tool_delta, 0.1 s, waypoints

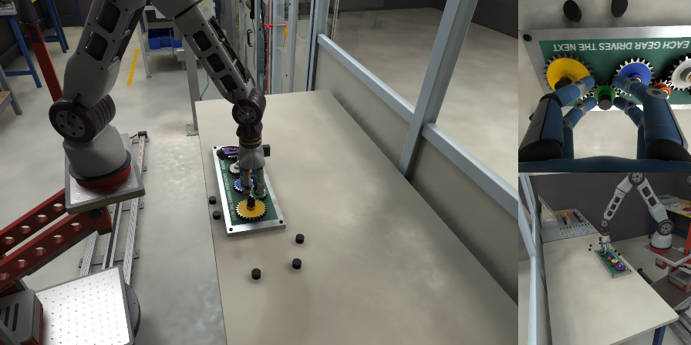R -24 639 778, 0 100 0, -21 0 98, 25, tips 19 -21 146, 18 19 146, -18 21 146, -18 -21 146. Base. Camera 1548, 0 60 80, 100 0 0

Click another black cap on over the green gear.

R500500497500500499504t500499500i500503500m500502501r500497501 B500500500
